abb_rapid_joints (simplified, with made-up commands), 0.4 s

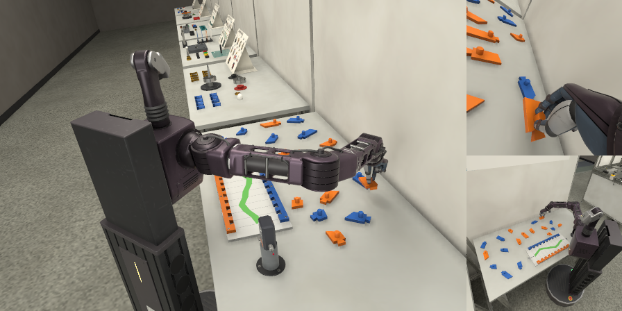R joints 97 86 -108 85 96 -42 -6, 472 -482 74, 0 2 -100, 100 6 0, 8, tips 12 28 105, 21 48 106, 5 48 105, -8 35 48, -17 32 45. Torso joints 605. Base. Camera -569 -802 773, 67 58 -47, 59 -79 -13
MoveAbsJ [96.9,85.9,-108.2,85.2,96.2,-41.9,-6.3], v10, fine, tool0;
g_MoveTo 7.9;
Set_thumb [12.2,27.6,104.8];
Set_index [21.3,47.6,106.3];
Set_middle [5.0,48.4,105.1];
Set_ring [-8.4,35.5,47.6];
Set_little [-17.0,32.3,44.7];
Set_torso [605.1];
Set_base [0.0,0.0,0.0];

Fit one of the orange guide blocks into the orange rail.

MoveAbsJ [94.9,86.7,-106.8,115.7,54.8,-52.4,58.2], v400, fine, tool0;
g_MoveTo 0.0;
Set_thumb [14.7,40.9,100.8];
Set_index [18.8,38.8,103.2];
Set_middle [4.9,43.0,102.5];
Set_ring [-8.8,34.9,47.9];
Set_little [-16.4,32.2,45.1];
